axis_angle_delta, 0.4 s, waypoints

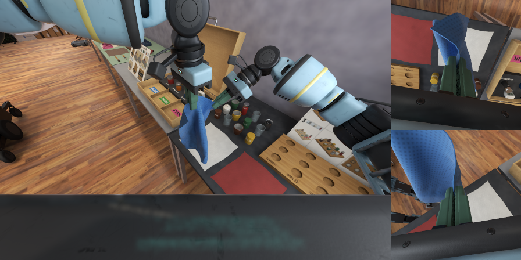R 491 -74 1130, -18 72 -67, 97 25 1, 2. L 398 10 1202, 3 -4 -100, 83 56 0, 2. Base. Head 0 49. Camera 92 0 1438, 66 0 -75, 0 -100 0

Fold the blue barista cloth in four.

right position: 1.2 -2.7 3.0; rotation: -0.63 -0.29 0.72 15.5; gripper: 0.0
left position: 0.7 -0.6 -0.4; rotation: -0.46 -0.24 0.85 2.2; gripper: 0.4
base: 0.0 0.0 0.0
